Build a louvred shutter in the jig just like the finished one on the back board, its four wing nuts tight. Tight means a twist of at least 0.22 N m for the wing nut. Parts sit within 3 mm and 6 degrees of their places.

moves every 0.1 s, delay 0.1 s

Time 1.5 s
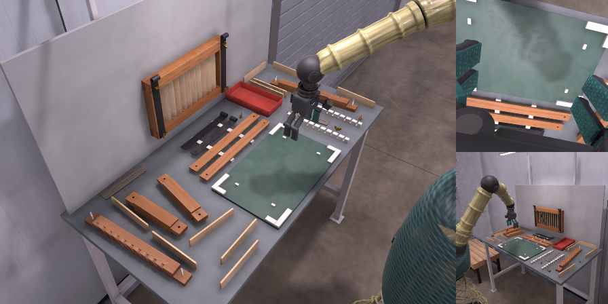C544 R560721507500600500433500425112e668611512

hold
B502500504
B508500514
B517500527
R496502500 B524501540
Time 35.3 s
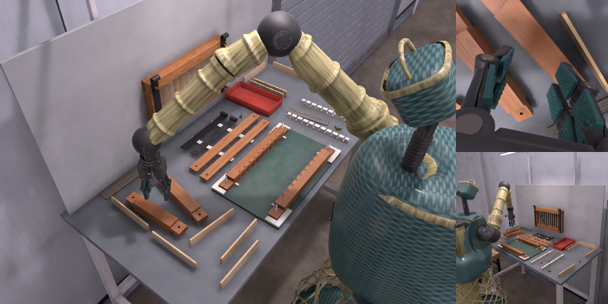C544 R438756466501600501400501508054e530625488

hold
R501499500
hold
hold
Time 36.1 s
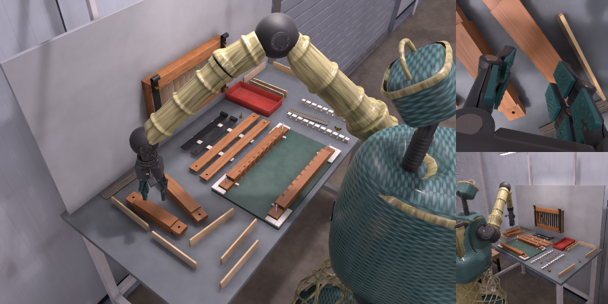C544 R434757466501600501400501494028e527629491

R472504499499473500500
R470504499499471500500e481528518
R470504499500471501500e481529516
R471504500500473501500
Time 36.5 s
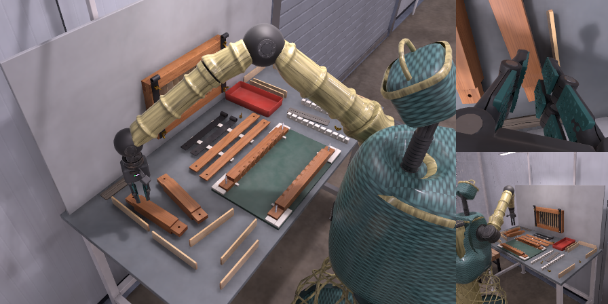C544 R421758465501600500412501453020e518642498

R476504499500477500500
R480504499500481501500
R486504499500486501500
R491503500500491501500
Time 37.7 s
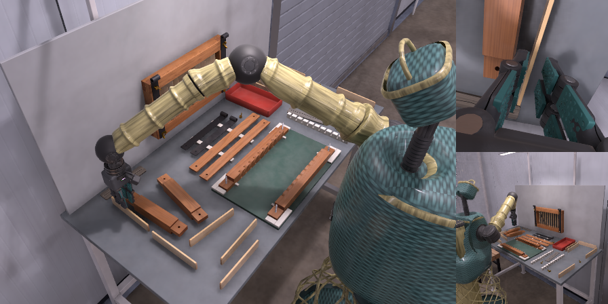C544 R409767464501600500436500423020e510656499

R500524500
R500517500
R501510499
hold
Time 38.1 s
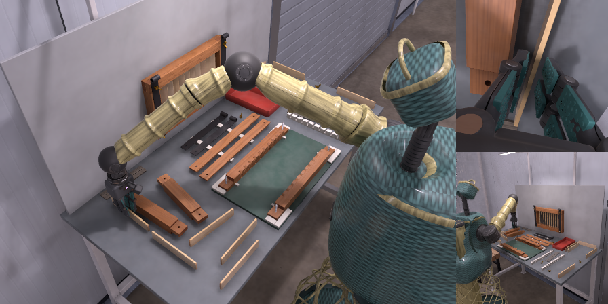C544 R409777464501600500436501423020e508661500

hold
R500499501500500500480
hold
hold
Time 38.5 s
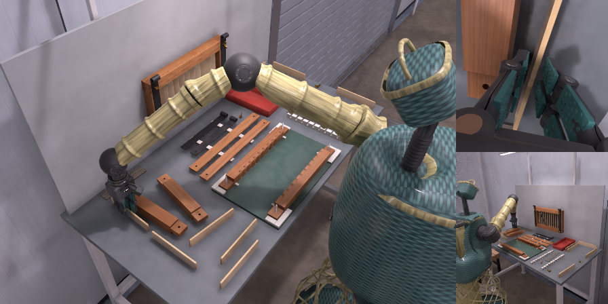C544 R409777465501600500436500423015e508661500

hold
hold
hold
R500490499
R500478499
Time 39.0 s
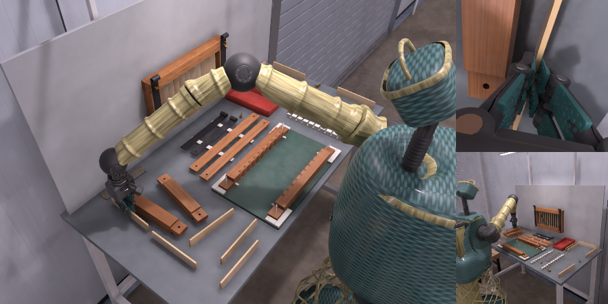C544 R409777464501600500436501423005e508660500

R501466500
R501460500e510482504
R500459500
R500463500
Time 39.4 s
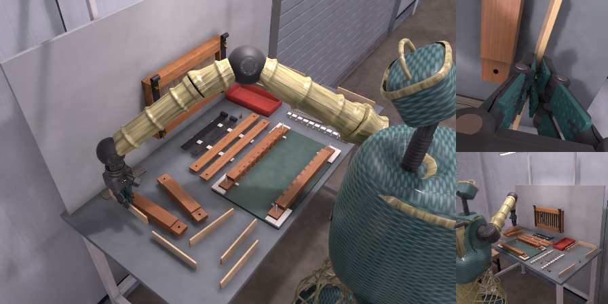C544 R409762464500600500436500423005e513652501

R500471499
R500480499
R500489500
hold
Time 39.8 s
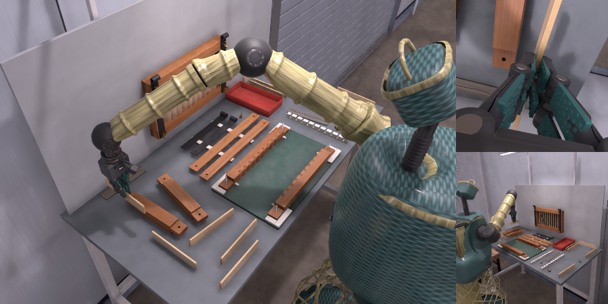C544 R409750464501600500436500423005e515647500

hold
hold
B499500500
B492500496
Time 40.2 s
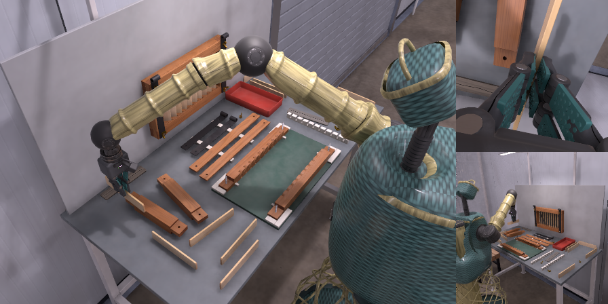C544 R409750465501600500436501423005e515647500

B479500491
B465500489
B454500489
B447500485
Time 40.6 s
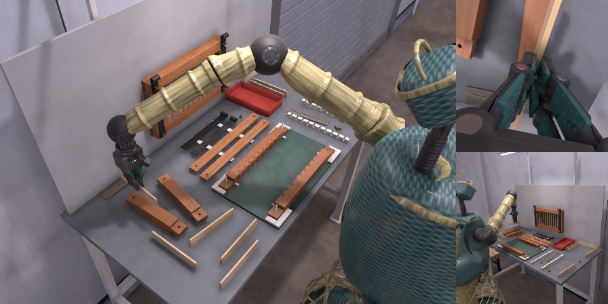C544 R426750472501600500432500427005e534648502

B445500483
B448499483
B454499485
B465499487
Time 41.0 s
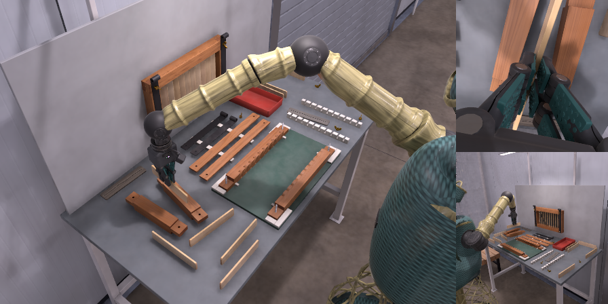C544 R451750476501600500428500431005e560647499

B480499493
hold
hold
hold
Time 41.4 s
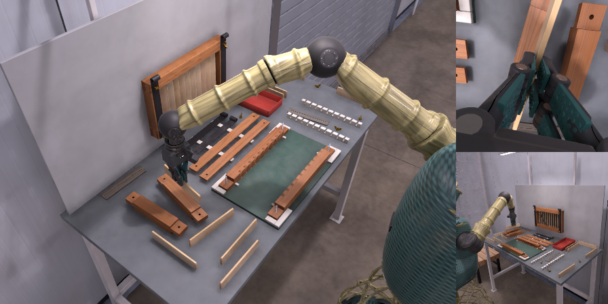C544 R455751476501600500427501432005e565647498

hold
hold
hold
R499501500
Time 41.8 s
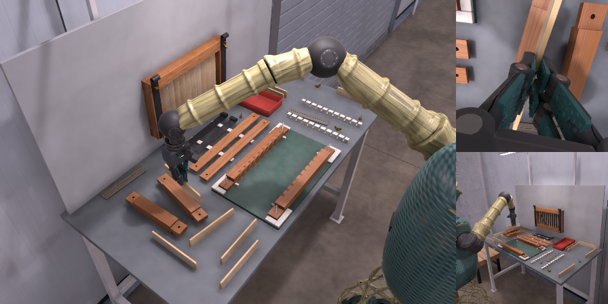C544 R456750477501600500427501432005e566647498

hold
hold
hold
R511501504497499502500 B500500500
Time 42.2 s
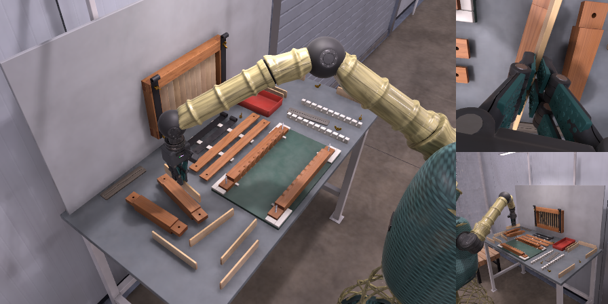C544 R456750477501600500427501432005e565647498

R524502509494498504500
R537501514492498507500
R545502516490497508500
R549504517489497508500e547485559
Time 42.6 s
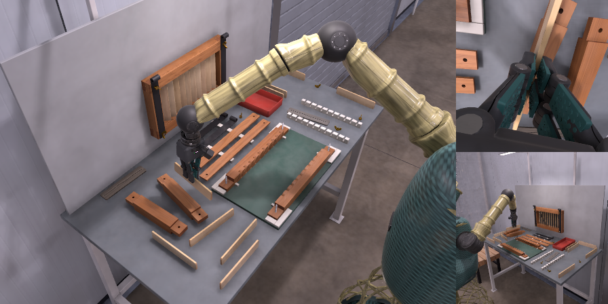C544 R471752482491599489430486430005e579638514

R550504518488497508500
R550504518488496509500
R551503518488496509500
R551503517489497509500
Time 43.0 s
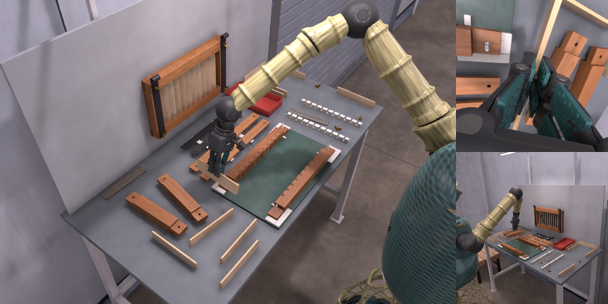C544 R493753490478593471437464431005e602636540

R550504518489497509500e560518559
R550504518489497509500e561522555
R551505518489497510500e561518545
R551504518489497510500e562517538
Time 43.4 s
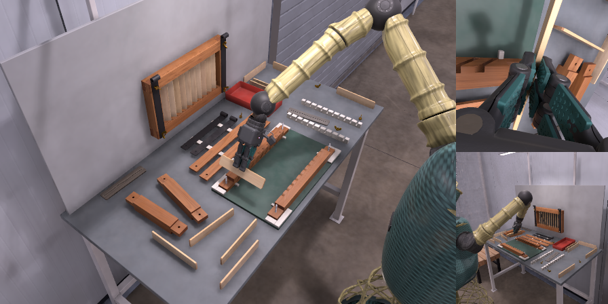C544 R515755498466583456447444436005e629643563

R548506516490497509500e559522534
R539516513492497507500e546528530
R527525509494498505500e529533526
R510525500496499503500e507526515
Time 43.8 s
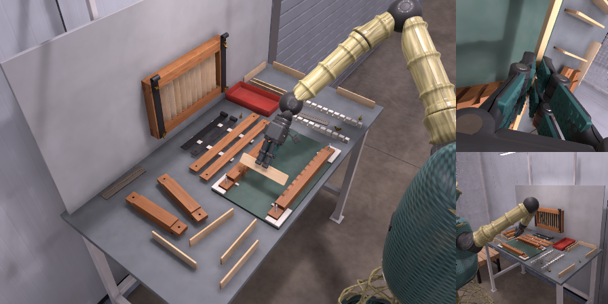C544 R532762504458572444457431443005e649655576

R498519494e491513505
R496510493e489504500
R498502497e496500499
hold
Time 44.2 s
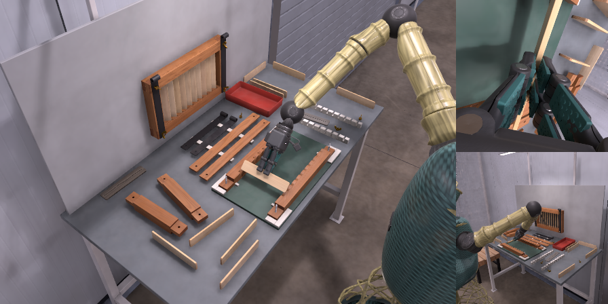C544 R532767502458571443457430443005e646658578

hold
hold
hold
hold
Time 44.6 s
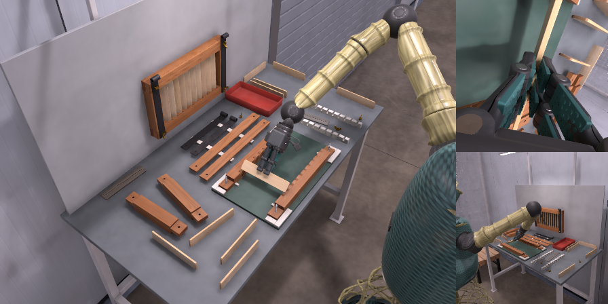C544 R532767503458571443457429443005e646658577

R499499499
hold
hold
R500500499
hold
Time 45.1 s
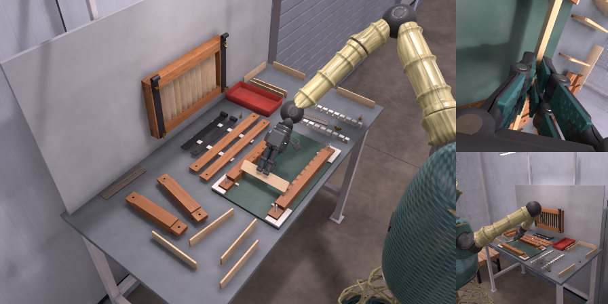C544 R531767502458571443457429443005e646658577

R499502498
R498504496
R497506495
R496506495
